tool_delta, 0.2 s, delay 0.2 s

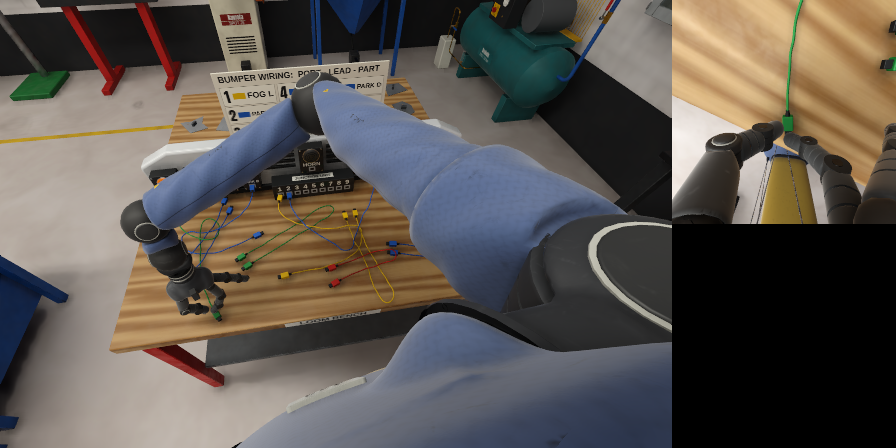R -372 834 331, 1 100 -7, 83 3 56, 58, tips 0 -12 177, 15 126 155, -15 10 178. Base. Head -30 53. Camera 1752, 0 80 60, 100 0 0

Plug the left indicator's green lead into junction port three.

R491500502499499493501t500499500i500500500m500500501 B500500500
